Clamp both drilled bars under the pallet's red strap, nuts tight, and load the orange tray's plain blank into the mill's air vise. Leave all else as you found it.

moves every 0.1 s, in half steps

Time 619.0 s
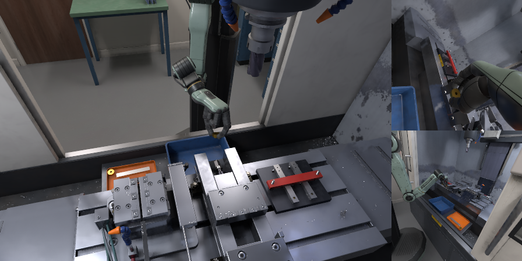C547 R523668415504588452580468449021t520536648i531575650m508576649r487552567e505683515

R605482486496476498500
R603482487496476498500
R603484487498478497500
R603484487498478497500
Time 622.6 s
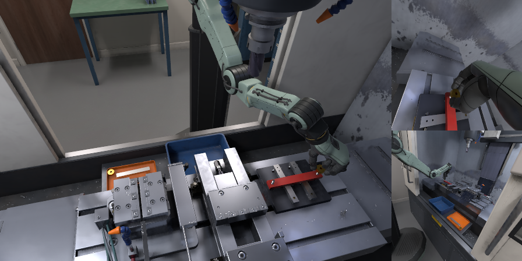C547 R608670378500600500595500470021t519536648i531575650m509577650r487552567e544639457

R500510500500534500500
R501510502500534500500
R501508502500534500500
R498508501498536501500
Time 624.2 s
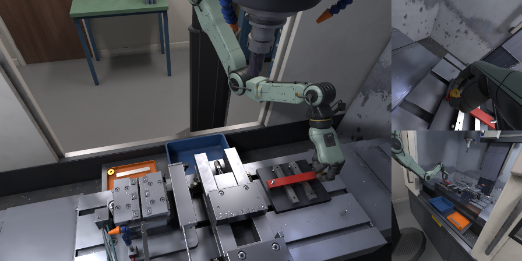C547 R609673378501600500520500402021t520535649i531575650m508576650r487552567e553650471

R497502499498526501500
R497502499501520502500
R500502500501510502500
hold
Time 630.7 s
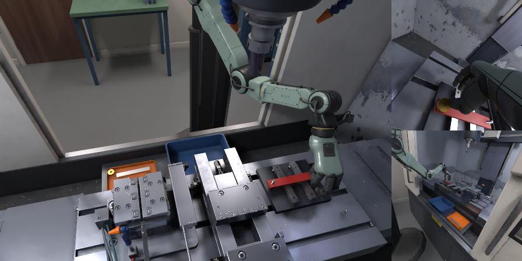C547 R604674369500600500505500400032t519536647i531587650m508587650r487548580e554644466

R515506543t494488501
R537504533t498489501
R546500510t502493501
R544500487t506497501
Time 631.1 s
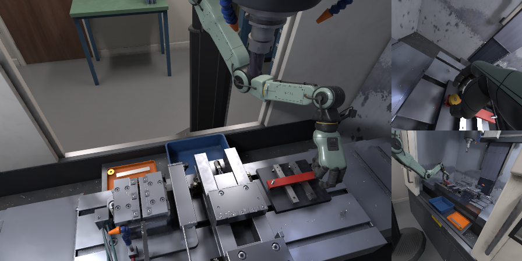C547 R611674373500600500505500400051t511517648i531587650m508587650r487548580e556646469

R529500468t509503501
R509500457t508508501
R483500458t505512500
R464500469t500513499
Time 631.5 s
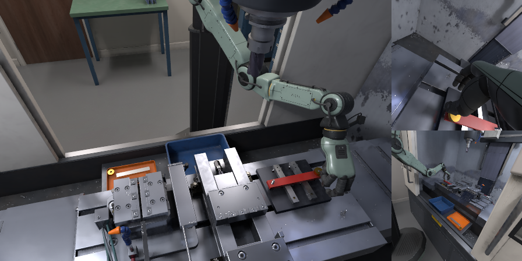C547 R613675366500600500505501400047t528521650i531587650m508587650r487548580e559638465

R454500490t496510499
R452500511t491506499
R468502532t490498500
R489504544t492493501
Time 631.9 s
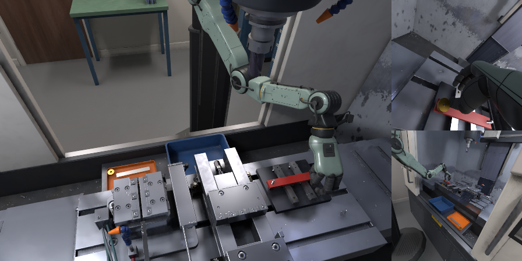C547 R605674368500600500505500400032t521536647i531587650m508587650r487548580e554644466

R515504543t495490501
R534504535t499489501
R528502527t503490501
R515498521t508495501
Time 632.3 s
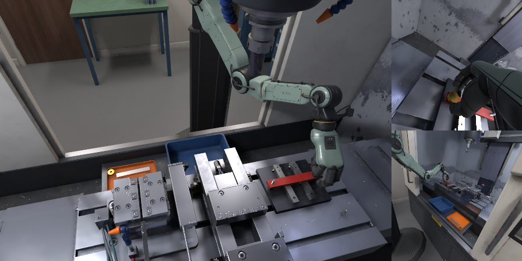C547 R609674376500600500505500400045t515523648i531587650m508587650r487548580e555648470

R504496517t507498501
R499496516t503502500
R494498509
R497498502t500503500
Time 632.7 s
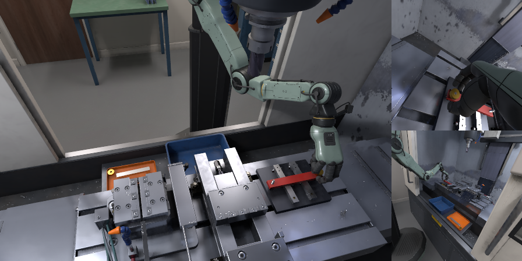C547 R609674378500600500505500400044t519524649i531587650m508587650r487548580e555649472

hold
Rt500501500
R500500500500498500500
R500500500500488500500
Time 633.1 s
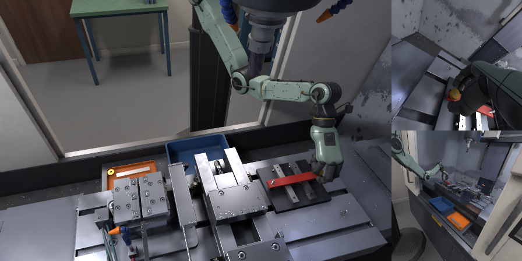C547 R609674378500600500507500400042t519525649i531587650m508587650r487548580e555649472

R498500501500478500500
R497500499500470500500
R499500498500466500500
R500500500502464499500
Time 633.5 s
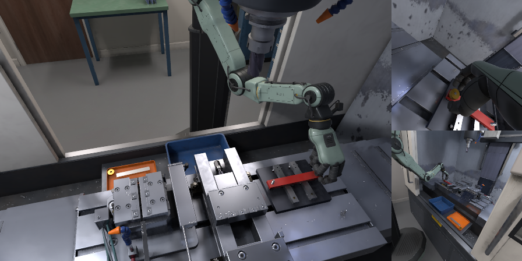C547 R609674378499600500527500404042t519525649i531587650m508587650r487548580e552651471

R500500500502464499500
R500500500499464498500
R497500499499464498500
R497500499502464499500
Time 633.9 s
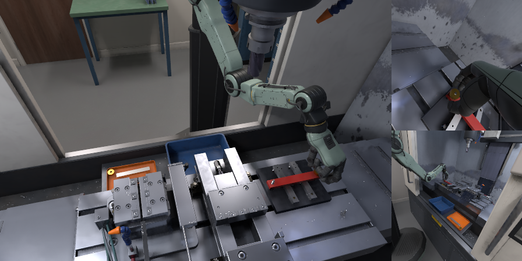C547 R609674378500600499556500417042t519525649i531587650m508587650r487548580e548651469

R499500498502464499500
R500500500502464499500
R500500500500464500500
R500500500500464500500
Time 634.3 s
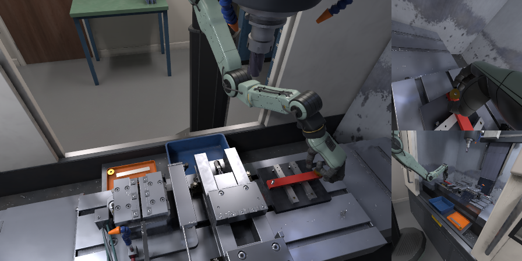C547 R609674378499600500575500434042t519525649i531587650m508587650r487548580e546648465

R499500498502466499500
R499498498501466497500
R500498500499464498500
R498502501500464500500
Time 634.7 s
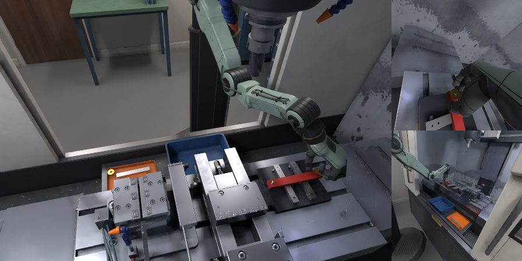C547 R609674378500600499592500460042t519525649i531587650m508587650r487548580e544644460

R497500499502464499500
R499500498502464499500
R499498498500464500500
R500498500500464500500
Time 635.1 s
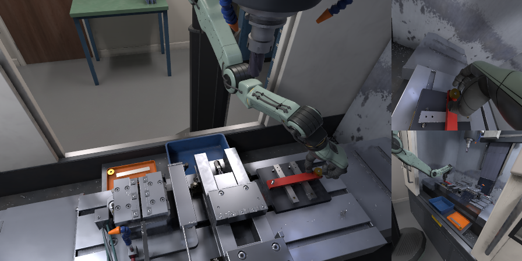C547 R608674378500600500599500488042t519525649i531587650m508587650r487548580e544636454

R498500501500466500500
R498500501500466500500
R500500500500466500500
R499498498500470500500
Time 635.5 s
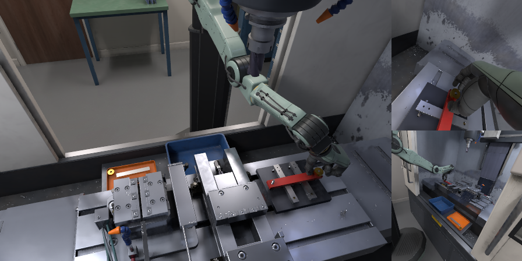C547 R608674378500600499599500511042t519525649i531587650m508587650r487548580e545624448

R499498498500476500500
R500498500502486499500
hold
hold
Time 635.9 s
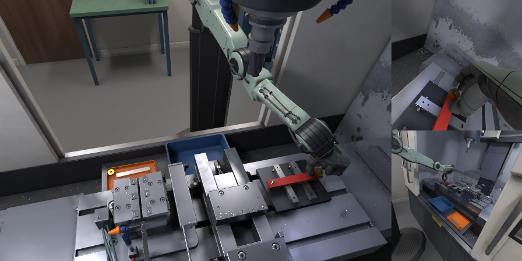C547 R608674378500600500597499523042t519525649i531587650m508587650r487548580e547613445

hold
Rt500503500i500497500m500496500
Rt500505500i500496500m500495500
Ri500496500m500495500
Rt500504500i500496500m500495500
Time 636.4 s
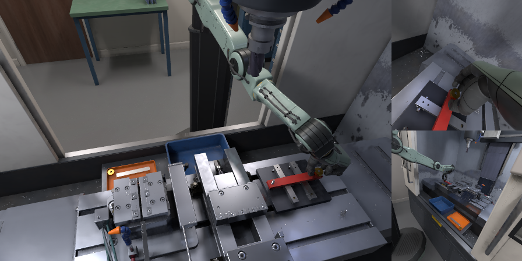C547 R608674378500600500597500523034t520530649i531583650m508582650r487548580e546614445

Rt500504500i500496500m500495500
Rt500504500i500496500m500495500
Rt500504500i500496500m500495500
Rt500504500i500496500m500499500
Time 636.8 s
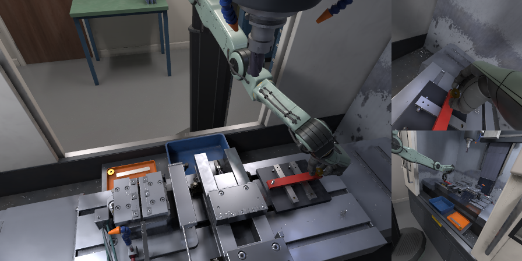C547 R608674378500600500597500523025t520534649i531578650m508577650r487548580e547614445

Rt500504500i500495500
Rt500499500i500498500
Rt501511497i499495498m500492497r500500499
Rt502521493i498491497m499487495r500500496
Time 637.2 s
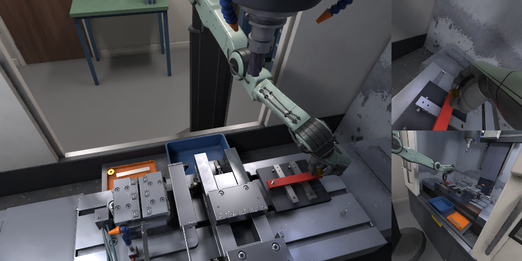C547 R608674378500600500597500523021t520536649i531576650m508576650r487548579e547614445

Rt502523493i498490497m499487495
Ri498490497r500500496
Rr500500497
R500500500498506501500r500500497
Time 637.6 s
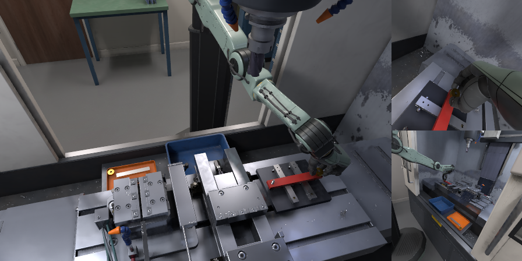C547 R608674378500600500597500522020t520537648i531576650m507576650r487548574e546614445

R500500500498518501500r500501497
R500498500500524500500t502523492i498489496m500487495r500501497
R500498500500528500500t502526491i498487496m500486494r500501497
R500500500500534500500t502528490i498486496m500485494r500501497
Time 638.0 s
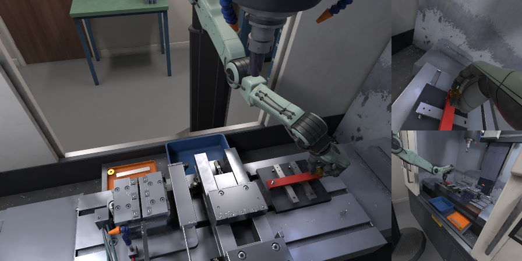C547 R608674378500600500600500503020t520537648i531576650m508575650r487549570e545626449

R500498500500538500500
R500500500500538500500t503531488i497485495m499484493r500501498
R500500500500538500500r500502499
R499500498500538500500
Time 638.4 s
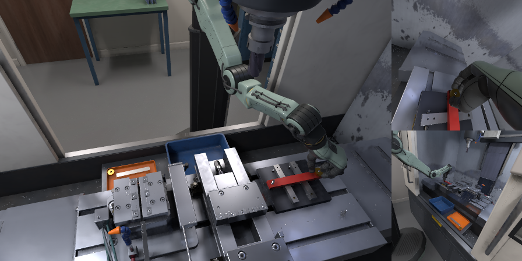C547 R608674378500600500596500473019t520537648i530575650m507575650r487551568e544638456

R499500498500536500500
R499500498498536501500
R499500498498538501500
R499500498500538500500t501528490i498486495m500486494
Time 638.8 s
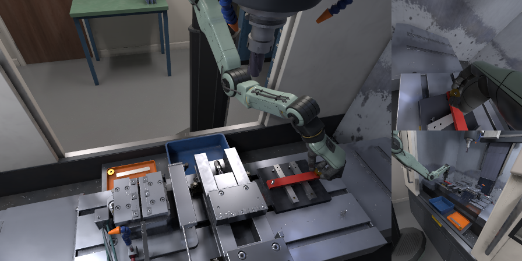C547 R608674378500600500585500447019t520537648i530576650m507575650r487552568e544645462

R499500498500538500500t502531488i498485494m500485493
R499500498500536500500
R499500498499536503500t501531488i498485495
R499498498499538503500
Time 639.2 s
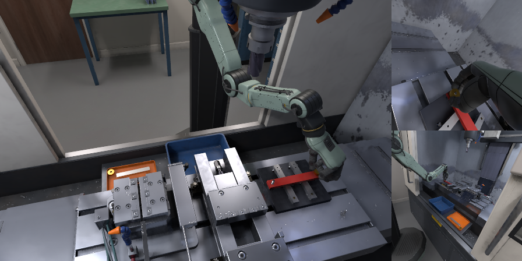C547 R608674378500600500566500425019t520537648i531575649m508575650r487552568e546649466

R499498498500528500500
R497498499500512500500
hold
hold
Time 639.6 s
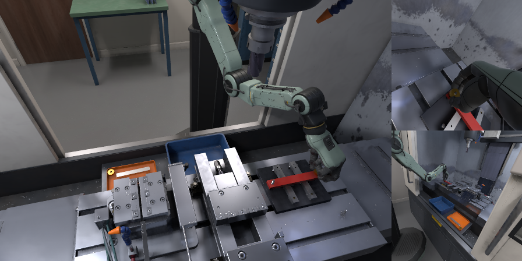C547 R608674378500600500558500419019t520537648i531575650m508575650r487552568e547650468

R497500499498514501500
R497500499500532500500
R497498499500538500500
R497500499500536500500
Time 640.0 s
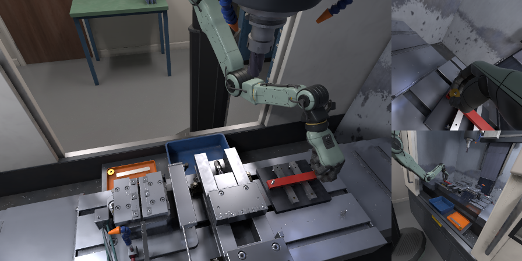C547 R608674378501600500538500408019t520537648i531575650m508575650r487552568e549651470

R497500499501536502500
R497498499499538503500
R497500499499538503500
R497500499500534500500
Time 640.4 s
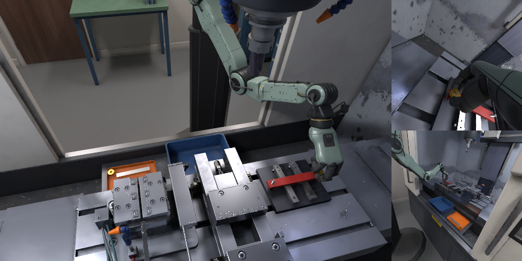C547 R609674378500600500510500401019t520537648i531575650m508575650r487552568e554650472

R496498498500522500500
hold
hold
R496498498501516502500
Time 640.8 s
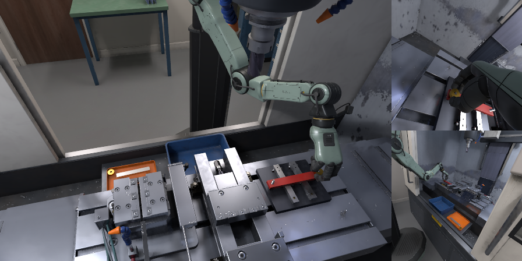C547 R609674378500600500502500400019t520537648i531575650m508575650r487552568e555649472

R497500499500532500500
R497500499500536500500
R497498499501536502500
R496498498501538502500
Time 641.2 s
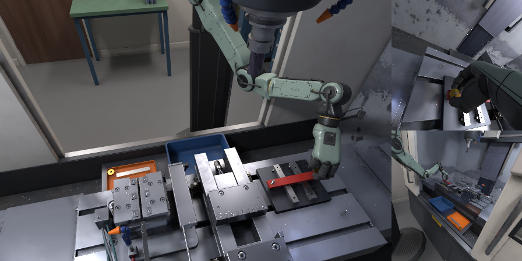C547 R609674378501600500474500403019t520537648i531575649m508575650r487552568e560646472

R494500499501538502500
R496498501500538500500
R496498501500536500500
R496498501501522502500
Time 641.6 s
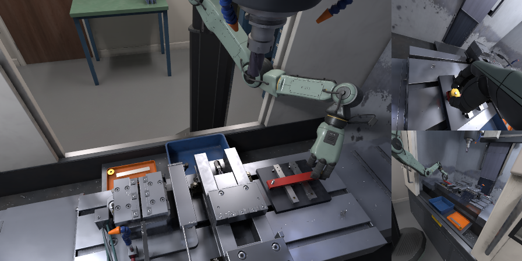C547 R609674378501600500451500413019t520537648i531575649m508575650r487552568e565639470

hold
hold
R494498499500514500500
R496498501500530500500
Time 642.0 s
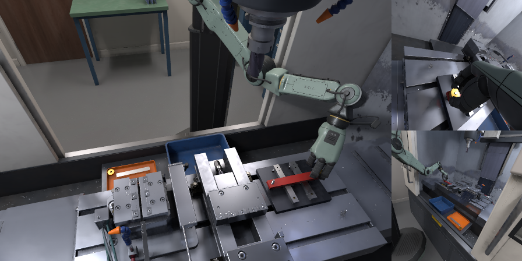C547 R609674378501600499441500419019t520536648i531575649m508575650r487552568e566636469

R496500501501534502500
R496500501501534502500
R496498501503534501500
R496498501503532501500
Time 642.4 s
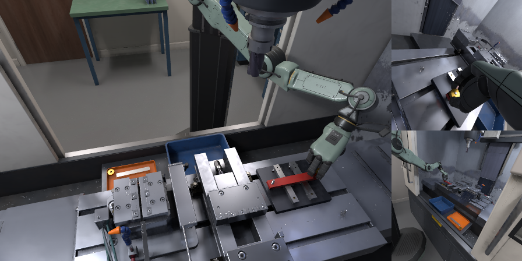C547 R609674378500600500422500437019t519536648i531575649m508575650r487552568e572624465

R496498501500520500500
hold
R494498502
hold
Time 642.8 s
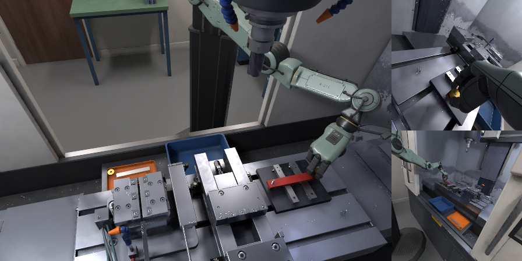C547 R609674378500600499419500442019t519536648i531575649m508575650r487552568e573619464

R496498501503500501500t503531488m500486494
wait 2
Rt502524492i498489496m499489496
Rt501508498i499496499m500496499
Rt500499500i500501500m500501500
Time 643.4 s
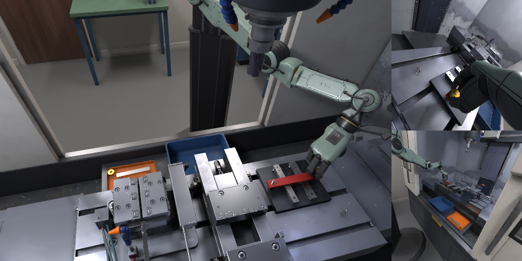C547 R609674378500600500419500442021t519535649i532575650m508575650r487552568e573618464

hold
Ri500501500m500501500
Rt500501500i500501500m500501500
Rt499499499i500503500m500503500
Rt500495499i500508500m500507500r500499503
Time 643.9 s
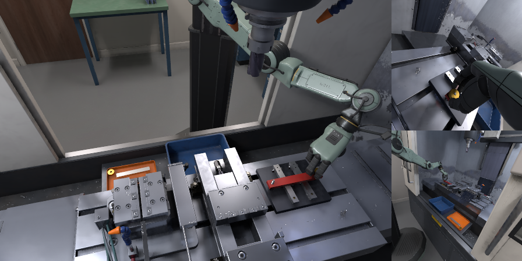C547 R608674378500600500419500442026t519532649i532577650m508577650r487552568e573618463

Rt500493499i499508500m500508500r500499506
Rt500495500i499505500r500499506
Rt500499501r500499506
R501500502r500498505
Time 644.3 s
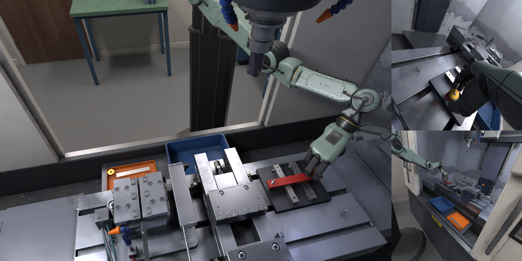C547 R608674378500600500419500442039t519526648i531585650m508585650r487550575e573618463

R501500502500498500500r500498505
R500500500500486500500
R497500499500472500500
R497500499500466500500
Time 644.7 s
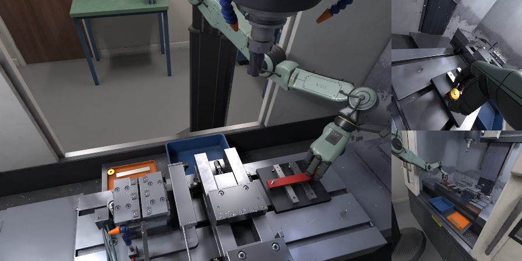C547 R608674378500600500426500433038t519527649i531585650m508585650r487548580e571625466

R497500499500464500500
R500500500499464498500
R500502500499462498500
R500500500500462500500
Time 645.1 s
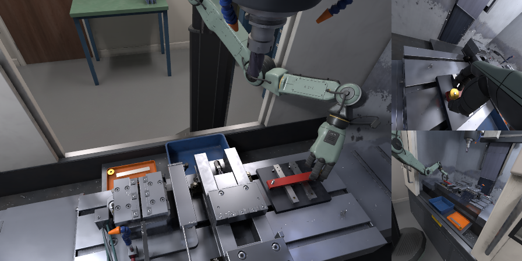C547 R608674378500600500448500415038t519527649i531585650m508585650r487548580e566638469

R498500501500464500500
R500500500500462500500
R499502498500462500500
R499500498500464500500
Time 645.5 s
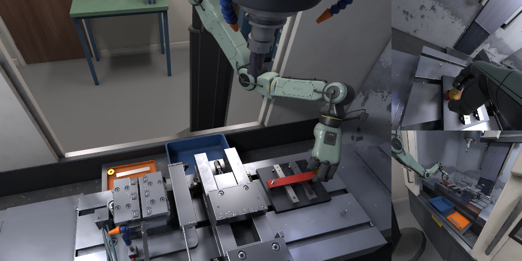C547 R608674378499600500475500403038t519527649i531585650m508585650r487548580e560645472

R500500500499464498500
R498500501501462497500
R497500499502462499500
R500500500500462500500
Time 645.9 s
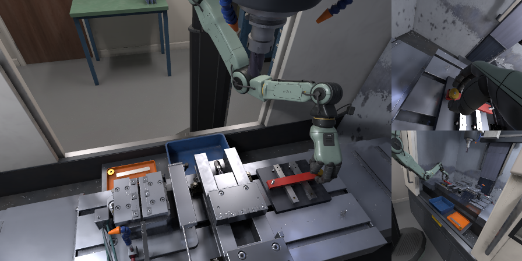C547 R608674378500600500500500400038t519527649i531585650m508585650r487548580e555649472

R500500500500464500500
R500500500500464500500
R499500498501462497500
R499500498501462497500
